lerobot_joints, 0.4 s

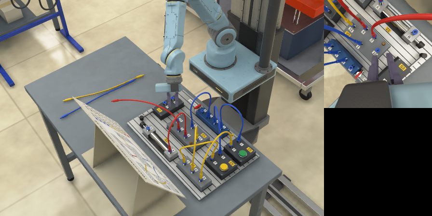R joints 18 26 46 121 0 12 -42, 514 216 131, 33 47 -82, 82 -57 1, 18. Torso joints 455. Base. Camera 1201 1160 1398, -37 -56 -74, -80 60 -5
{"j1.pos": 18.5, "j2.pos": 26.3, "j3.pos": 46.2, "j4.pos": 120.8, "j5.pos": 0.4, "j6.pos": 12.1, "j7.pos": -42.1, "grip.pos": 25, "t1.pos": 455.2, "forward.pos": 0.0, "left.pos": 0.0, "turn_left.pos": 0.0}

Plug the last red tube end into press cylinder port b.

{"j1.pos": 30.9, "j2.pos": 23.6, "j3.pos": 50.6, "j4.pos": 118.6, "j5.pos": -8.4, "j6.pos": 29.0, "j7.pos": -55.9, "grip.pos": 25, "t1.pos": 455.2, "forward.pos": 0.0, "left.pos": 0.0, "turn_left.pos": 0.0}
